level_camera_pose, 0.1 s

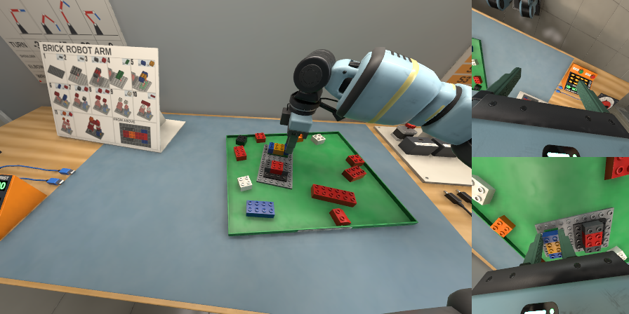R 164 315 362, 0 100 1, -26 1 -97, 30. L -364 43 57, 0 100 0, -100 0 -9, 110. Base. Head -5 45. Camera 361, 0 71 70, 100 0 0
R541579341500600501474501403030 L409511264500600500400500491110 B500500500 E500500

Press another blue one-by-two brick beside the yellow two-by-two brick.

R541580340500600501474500403000
